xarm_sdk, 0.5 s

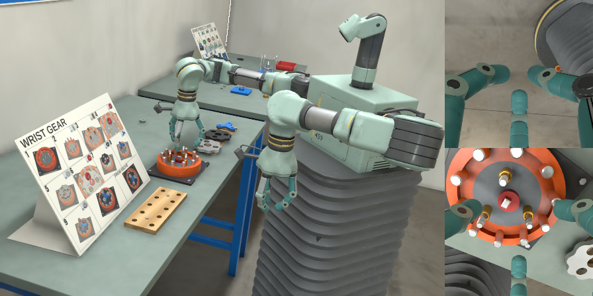R 421 -334 94, 0 0 -100, -69 -72 0, 76, tips 0 -47 147, 39 23 147, -39 23 147. L 409 166 141, 0 0 -100, -16 -99 0, 21, tips 0 18 146, 16 -9 147, -16 -9 147. Base. Camera 1001 924 676, -46 -80 -39, -88 46 11
right.set_servo_cartesian([420.9, -334.1, 93.8, -179.9, -0.1, -43.9])
right.set_gripper_position(452)
right.move_thumb(0.0, -46.9, 146.8)
right.move_index(39.1, 22.6, 146.6)
right.move_middle(-39.1, 22.7, 146.8)
left.set_servo_cartesian([409.4, 165.6, 140.5, -179.9, 0.0, -9.1])
left.set_gripper_position(126)
left.move_thumb(0.0, 18.4, 146.3)
left.move_index(16.0, -9.4, 146.6)
left.move_middle(-16.3, -8.9, 146.6)
base.move(0.0, 0.0, 0.0)

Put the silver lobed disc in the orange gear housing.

right.set_servo_cartesian([386.3, -365.1, 97.2, -179.9, 0.0, -39.4])
right.set_gripper_position(843)
right.move_thumb(0.0, -79.7, 146.2)
right.move_index(67.5, 39.7, 146.9)
right.move_middle(-67.6, 39.1, 147.0)
left.set_servo_cartesian([409.4, 165.4, 140.5, -179.9, 0.0, -9.1])
left.set_gripper_position(125)
left.move_thumb(0.0, 18.0, 146.2)
left.move_index(16.0, -9.4, 146.1)
left.move_middle(-16.8, -9.3, 146.4)
